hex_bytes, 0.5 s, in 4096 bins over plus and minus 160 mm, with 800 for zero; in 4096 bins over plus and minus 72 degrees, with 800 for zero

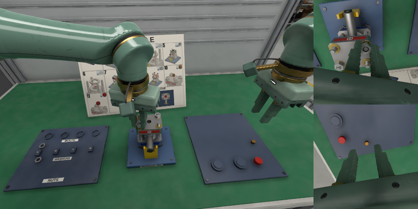R 294 290 285, 0 100 0, -8 0 100, 30. L -51 312 272, 0 100 0, -97 0 25, 16. Base. Camera 431, 0 67 75, 100 0 0

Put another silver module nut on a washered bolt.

800800800800800800BA87FE8007FD80A7FC80CB6C800800800
